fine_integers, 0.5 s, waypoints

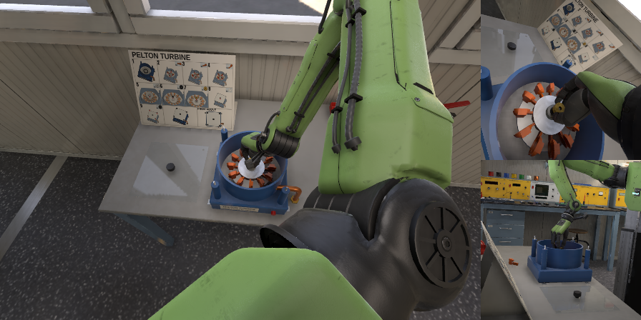R 374 -293 136, -6 -1 -100, 99 -16 -6, 18, tips 15 29 124, 24 61 125, 6 62 125, -10 40 62. Base. Head -37 57. Camera 106 -42 707, 43 -33 -84, -61 -80 0
37423,-29290,13557,-23660,-20213,846,1763,1539,2890,12416,2411,6146,12532,593,6161,12522,-1012,4012,6184,0,0,0,-6507,10005

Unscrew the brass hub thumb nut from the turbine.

37313,-29349,13710,-20115,-23105,619,292,1611,4691,11876,2212,5203,12252,621,5196,12135,-1013,4138,5678,8,1,3,-6503,10004
